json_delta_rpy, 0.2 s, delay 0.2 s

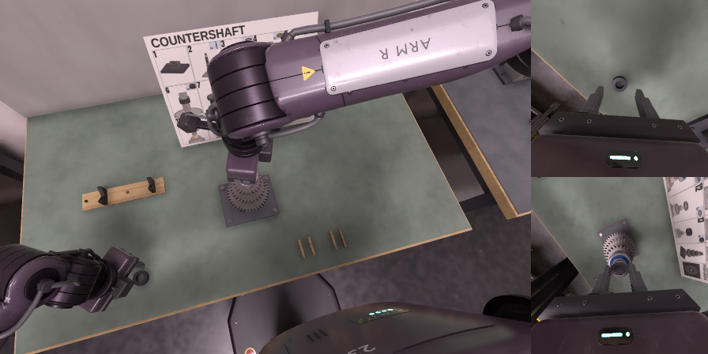R 419 65 1084, 0 0 -100, 94 -35 0, 32. L 290 374 915, 0 -1 -100, 73 -68 0, 57. Base. Camera 222 103 1577, 33 -13 -94, -26 -96 5

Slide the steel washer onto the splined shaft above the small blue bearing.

{"right": {"position": {"x": 0.3, "y": 0.5, "z": -2.0}, "grip": 0.00}}
